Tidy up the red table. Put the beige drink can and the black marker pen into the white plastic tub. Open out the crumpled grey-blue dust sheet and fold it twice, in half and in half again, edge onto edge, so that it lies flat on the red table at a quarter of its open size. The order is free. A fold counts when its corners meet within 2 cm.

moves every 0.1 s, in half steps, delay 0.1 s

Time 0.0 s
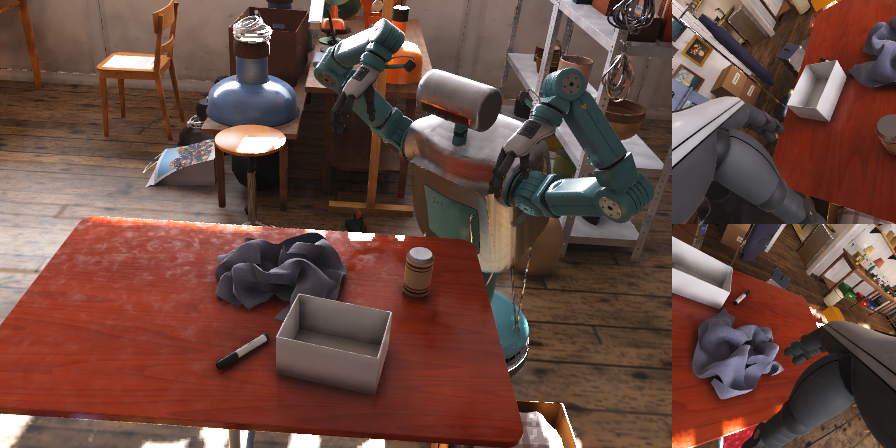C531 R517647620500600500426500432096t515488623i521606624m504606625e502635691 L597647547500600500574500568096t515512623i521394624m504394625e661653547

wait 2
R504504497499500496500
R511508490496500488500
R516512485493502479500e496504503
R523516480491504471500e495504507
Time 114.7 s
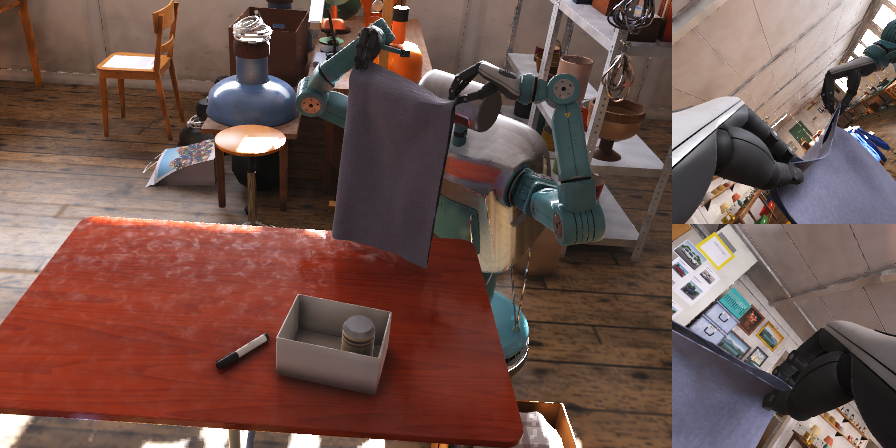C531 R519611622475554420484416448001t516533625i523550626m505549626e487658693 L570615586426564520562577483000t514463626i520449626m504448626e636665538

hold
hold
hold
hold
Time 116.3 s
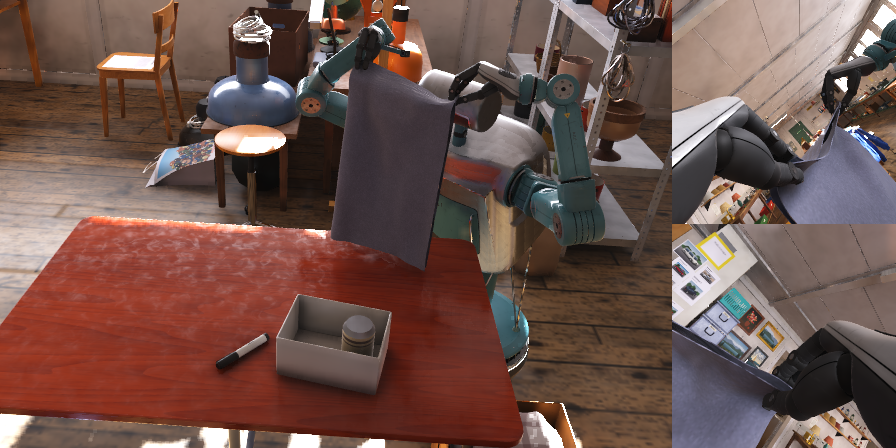C531 R519611622475554420484416448001t516533625i523550626m505549626e487658693 L570615586426564520562577483000t514463626i520449626m504448626e636665538

hold
hold
hold
hold
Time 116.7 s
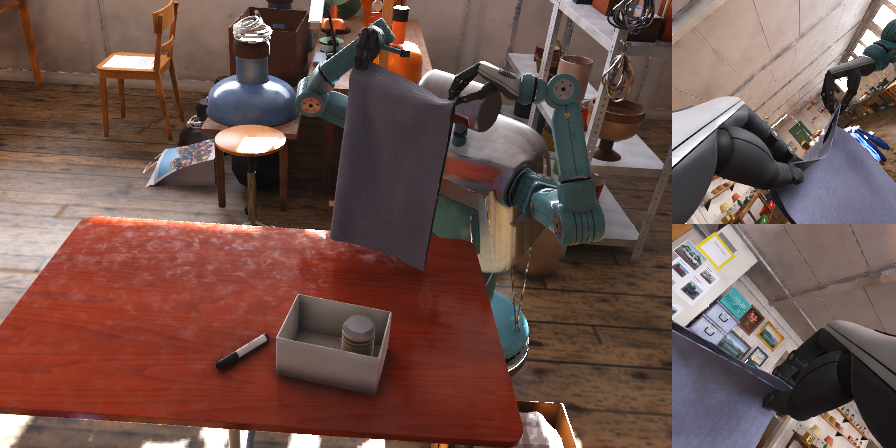C531 R519611622475554420484416448001t516533625i523550626m505549626e487658693 L570615586426564520562577483000t514463626i520449626m504448626e636665538

R489510482502500500500 L487508482
R474520462504502499500 L474520464500500498500
R463532445506502499500 L463532445499500496500
R460538442508504499500 L460538442499498496500
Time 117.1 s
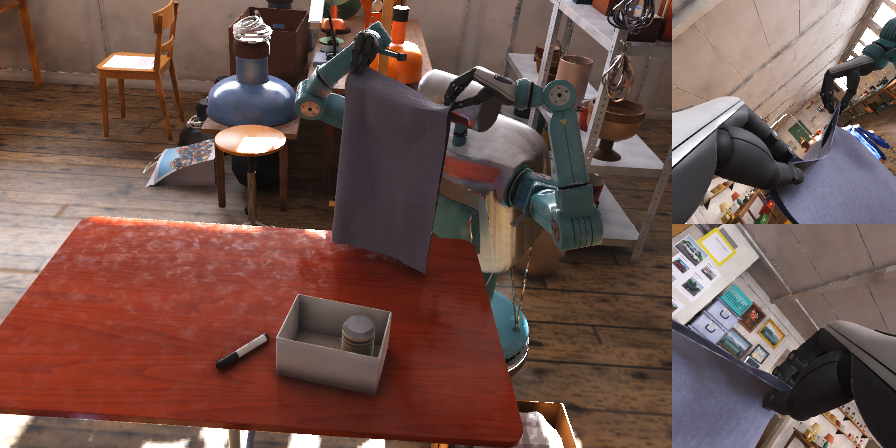C531 R515614617475556421483417447001t516533625i523550626m505549626e486660692 L566618581427565520563576483000t514463626i520449626m504448626e635668538

R460540440510504496500 L458542442499498494500
R460544440512506496500 L458544442497498492500e499532494
R460548442512506496500 L458548442497498492500e501528496
R463550445510506496500 L462550443497496492500
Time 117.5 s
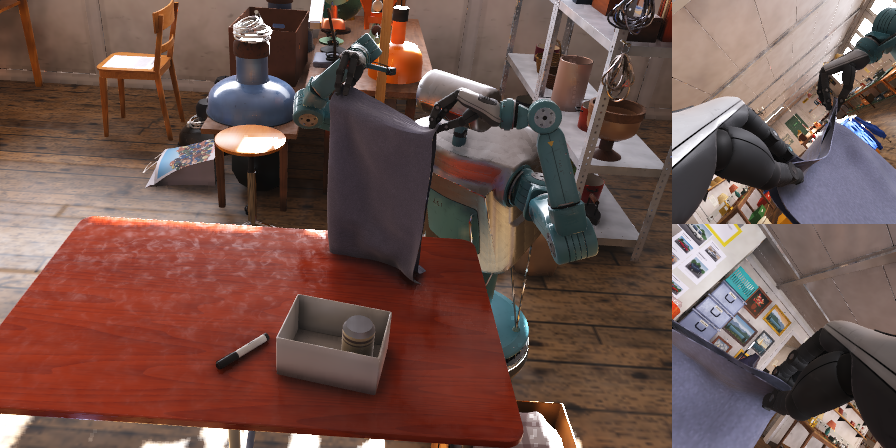C531 R506623605474562426479422441001t516533625i523550625m505549626e485665687 L557627568429568519566573483000t514463626i520449626m504448626e634675536

R463552445512506496500 L463554447498496490500
R465556447512506496500 L464556451498496490500
R466558451512506496500 L464558453498496490500
R468560453511508494500e500518486 L466560453496496490500
